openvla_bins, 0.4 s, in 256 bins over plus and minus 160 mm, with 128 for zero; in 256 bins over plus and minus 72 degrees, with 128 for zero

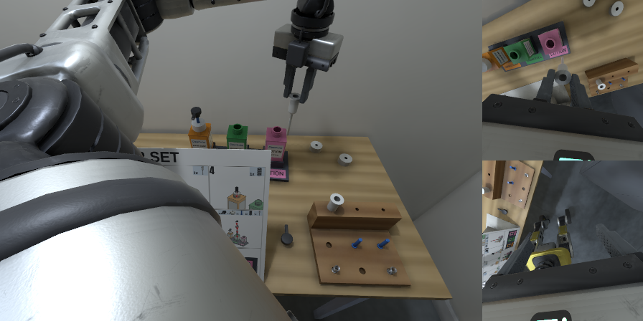R 291 135 57, 0 66 75, 62 59 -52, 110. L 118 -144 473, 0 66 75, 82 43 -38, 27. Base. Head 52 49. Camera 536, 0 -66 -75

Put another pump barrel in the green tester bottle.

128 128 128 128 128 128 255 60 100 139 128 125 124 40 128 128 128 128 128
